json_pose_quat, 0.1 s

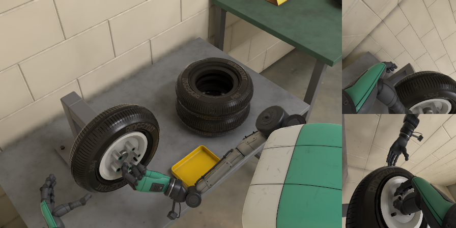R 585 -49 227, 98 -18 0, 15 85 50, 10, tips 15 34 124, 23 57 125, 6 60 125, -10 42 56, -22 42 51. L 647 126 275, 19 -98 -1, -98 -19 1, 96, tips 15 21 118, 21 -115 119, 4 -115 120, -13 -116 117, -28 -113 96. Base. Camera 25 358 1208, 45 -50 -74, -77 -64 -4
{"right": {"position": [0.585, -0.049, 0.227], "rotation": [0.695, 0.242, 0.666, 0.122], "gripper": 0.010, "thumb": [0.015, 0.034, 0.124], "index": [0.023, 0.057, 0.125], "middle": [0.006, 0.060, 0.125], "ring": [-0.010, 0.042, 0.056], "little": [-0.022, 0.042, 0.051]}, "left": {"position": [0.647, 0.126, 0.275], "rotation": [0.451, 0.550, -0.449, 0.540], "gripper": 0.096, "thumb": [0.015, 0.021, 0.118], "index": [0.021, -0.115, 0.119], "middle": [0.004, -0.115, 0.120], "ring": [-0.013, -0.116, 0.117], "little": [-0.028, -0.113, 0.096]}, "base": [0.000, 0.000, 0.000]}

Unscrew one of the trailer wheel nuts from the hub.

{"right": {"position": [0.584, -0.048, 0.228], "rotation": [0.707, 0.121, 0.697, 0.003], "gripper": 0.000, "thumb": [0.015, 0.038, 0.123], "index": [0.023, 0.055, 0.124], "middle": [0.006, 0.059, 0.124], "little": [-0.021, 0.042, 0.051]}, "left": {"position": [0.646, 0.126, 0.275], "thumb": [0.015, 0.020, 0.118], "index": [0.021, -0.114, 0.119], "ring": [-0.013, -0.115, 0.117], "little": [-0.028, -0.112, 0.097]}}
